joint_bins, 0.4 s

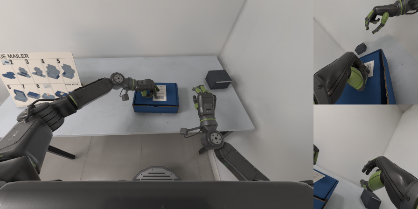R joints -9 35 -29 126 109 40 -88, 461 -182 979, 89 5 -46, 46 -3 89, 23, tips 15 28 124, 24 66 126, 6 65 125, -10 40 66, -22 39 59. L joints 57 32 -73 77 118 -40 -59, 516 8 888, 1 -42 -91, -26 87 -41, 0, tips 21 -44 80, 18 -47 124, 6 -43 75, -10 -40 66, -23 -38 60. Torso joints 460. Base. Head 0 55. Camera 93 0 1418, 57 0 -82, 0 -100 0

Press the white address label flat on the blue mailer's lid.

127 128 128 128 127 128 129 60 128 128 128 128 128 128 128 128 128 128 128 128 128 128 128 140 104 140 79 137 102 110 0 128 128 128 127 128 128 128 128 128 128 128 128 128 128 128 129 128 128 128 128 128
